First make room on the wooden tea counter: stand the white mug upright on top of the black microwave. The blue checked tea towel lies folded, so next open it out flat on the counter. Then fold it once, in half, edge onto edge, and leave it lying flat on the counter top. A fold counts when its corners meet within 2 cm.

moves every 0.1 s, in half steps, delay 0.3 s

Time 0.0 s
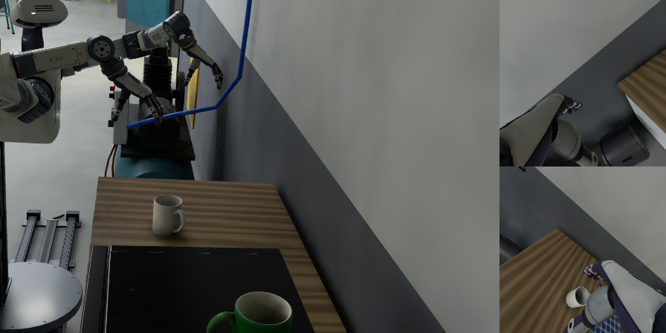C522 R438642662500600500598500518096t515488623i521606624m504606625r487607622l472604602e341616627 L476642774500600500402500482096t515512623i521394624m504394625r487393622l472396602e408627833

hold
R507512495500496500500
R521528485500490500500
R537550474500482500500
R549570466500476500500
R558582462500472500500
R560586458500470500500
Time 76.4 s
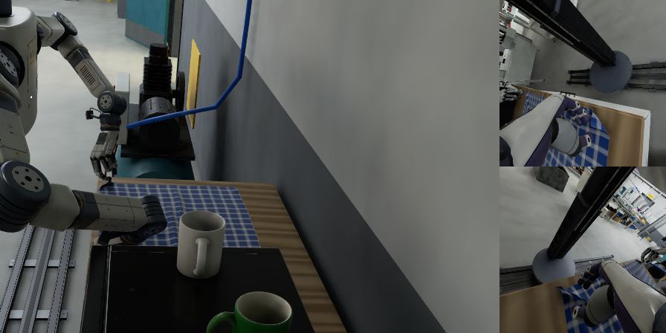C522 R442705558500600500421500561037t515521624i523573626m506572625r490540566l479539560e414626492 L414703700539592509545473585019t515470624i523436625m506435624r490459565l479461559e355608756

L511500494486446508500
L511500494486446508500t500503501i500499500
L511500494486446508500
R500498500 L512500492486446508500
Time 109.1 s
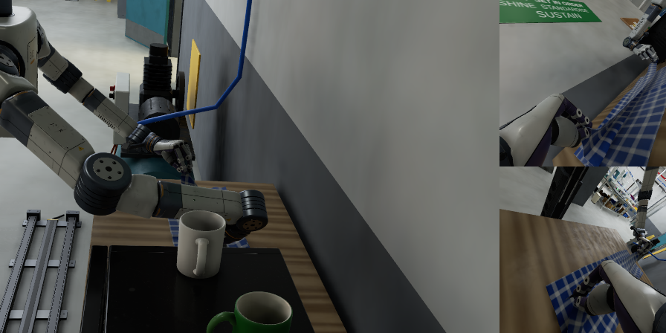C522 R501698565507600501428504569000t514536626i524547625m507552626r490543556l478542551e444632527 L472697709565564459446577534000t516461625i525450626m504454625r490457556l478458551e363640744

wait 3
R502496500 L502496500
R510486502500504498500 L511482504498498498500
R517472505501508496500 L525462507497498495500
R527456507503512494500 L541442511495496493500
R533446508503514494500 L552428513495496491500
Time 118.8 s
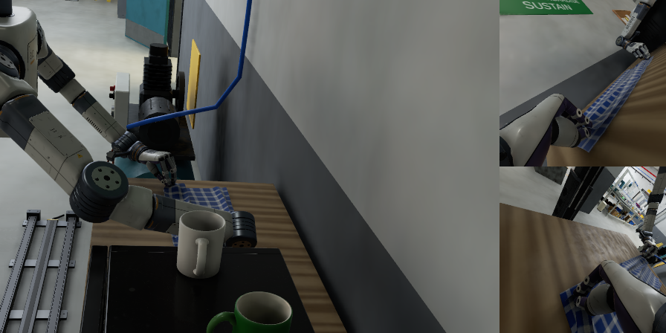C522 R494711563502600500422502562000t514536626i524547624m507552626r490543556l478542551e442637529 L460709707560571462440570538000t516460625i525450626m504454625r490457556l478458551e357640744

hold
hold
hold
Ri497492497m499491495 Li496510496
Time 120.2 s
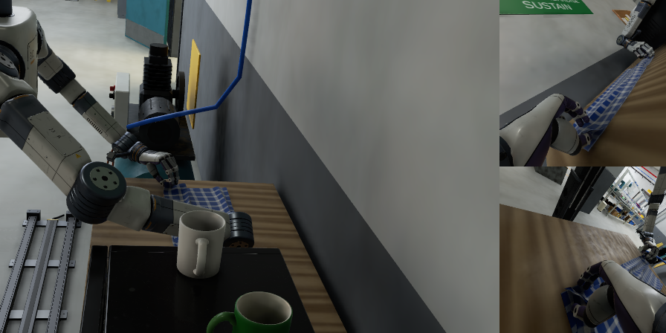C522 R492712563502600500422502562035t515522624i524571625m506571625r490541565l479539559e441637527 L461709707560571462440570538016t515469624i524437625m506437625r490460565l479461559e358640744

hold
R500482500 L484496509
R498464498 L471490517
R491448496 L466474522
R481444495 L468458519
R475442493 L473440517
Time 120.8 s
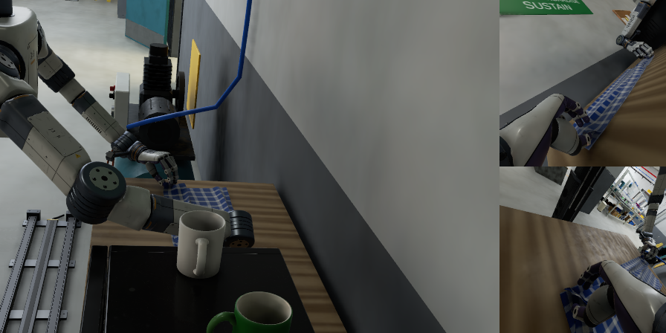C522 R492709563502600500422502563035t515522624i524572625m506572625r490541566l479539559e441637526 L459709708559571462440570538016t515469624i524438625m506438625r490460566l479461559e357640744

R471442493 L473434514
R474450495 L480440511
R480464496 L486456508
R490482498 L493478505
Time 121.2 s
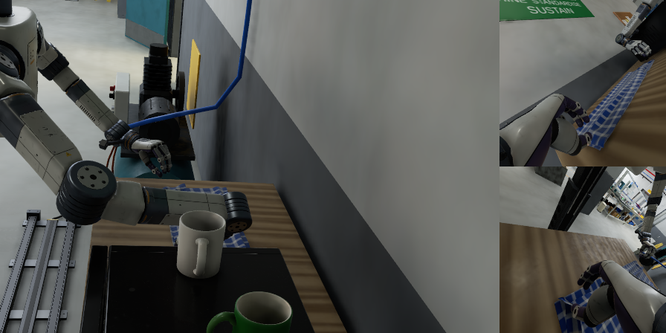C522 R488698562503600500422502562035t515522624i524572625m506572625r490541566l479539559e438633518 L453699712560571463440570538016t515469624i524438625m506438625r490460566l479461559e351632749

L500492502
hold
hold
hold
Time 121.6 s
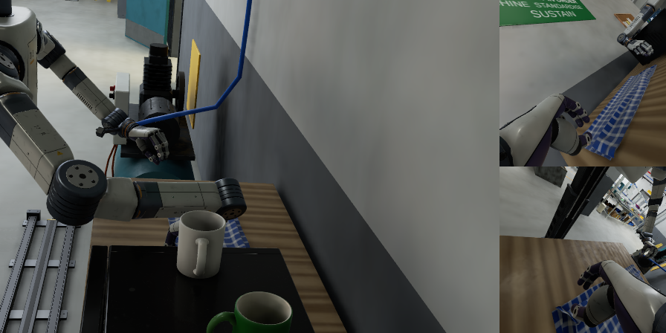C522 R485692561503600500422502562035t515522624i524572625m506572625r490541566l479539559e436631513 L450691714560571463440570538016t515469624i524438625m506438625r490460566l479461559e347623752

R486482500t500487500i500512500m500513500 L486486500t500513500i500487500m500487500
R470464497t500485500i500515500m500515500 L474470499t500517500i500483500m500483500
R458452495 L462456497
R456452494m500505500e479474460 L460454495t500507500
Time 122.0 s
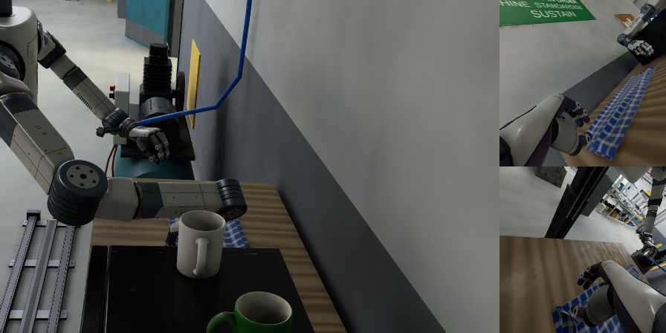C522 R485691561502600500422502562036t515522624i524572625m506572625r490541566l479539559e436631513 L450691714560571462440570538017t515469624i524437625m506437625r490460566l479461559e347623752

R460456495 L464458496
R470464497 L474468497
R484482499 L486482500
R496494501
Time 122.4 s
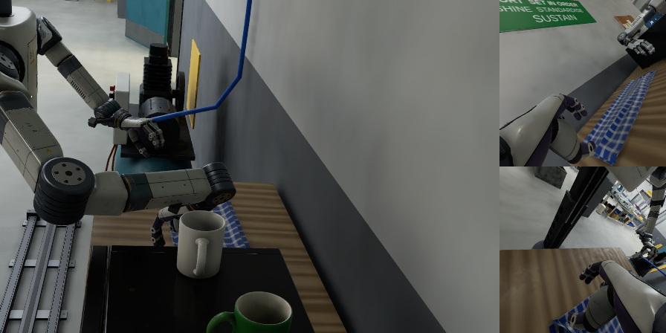C522 R477682561503600500422502562064t515507624i524586625m506586625r490541566l479539559e431627506 L443683713560571463440570538049t515485624i524421625m506421625r490460566l479461559e344613754

R500500502
hold
hold
hold
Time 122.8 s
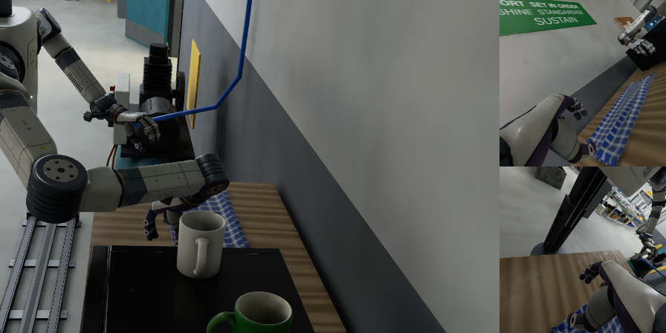C522 R474678560502600500422502562065t515507624i524587625m506587625r490541566l479539559e429625502 L440679713560571463440570538050t515486624i524421625m506421625r490460566l479461559e343606755

hold
hold
hold
hold
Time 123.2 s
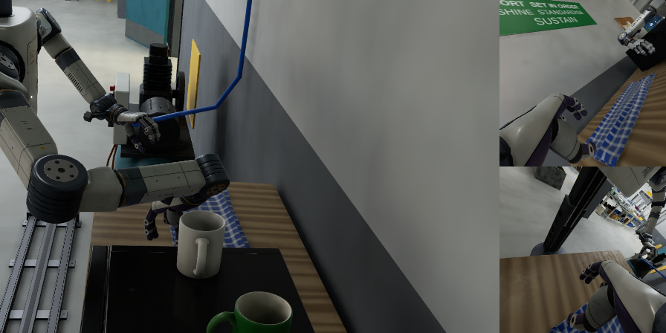C522 R474678561502600500422502562065t515507624i524587625m506587625r490541566l479539559e429625502 L440679713560571462440570538050t515486624i524421625m506421625r490460566l479461559e343606755

hold
hold
hold
hold
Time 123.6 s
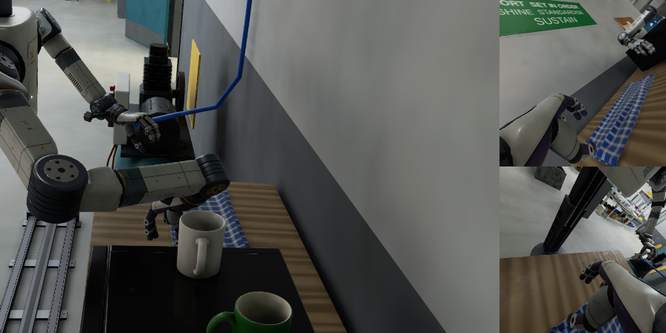C522 R474678561502600500422502562065t515507624i524587625m506587625r490541566l479539559e429625502 L440679713560571462440570538050t515486624i524421625m506421625r490460566l479461559e343606755

done
